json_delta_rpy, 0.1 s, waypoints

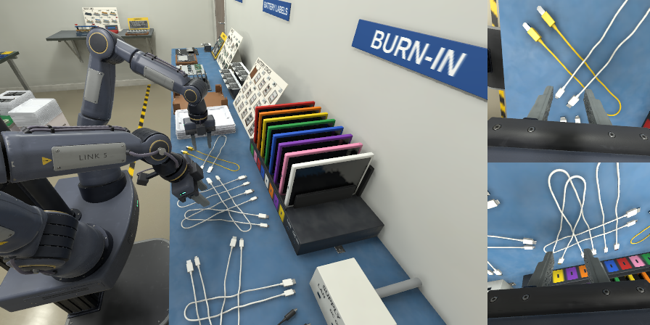R 432 -142 130, 42 11 -90, 1 99 12, 44. L 455 160 86, 0 0 -100, 100 6 0, 46. Base. Camera 432 -585 607, 20 74 -64, 97 -24 1

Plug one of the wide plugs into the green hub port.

{"right": {"position": {"x": 8.5, "y": 17.1, "z": -7.6}, "rotation": {"roll": 1.0, "pitch": -2.4, "yaw": 0.0}, "grip": 0.36}, "left": {"position": {"x": -0.2, "y": -16.5, "z": -3.9}, "rotation": {"roll": 0.0, "pitch": 0.1, "yaw": -8.0}, "grip": 0.37}}
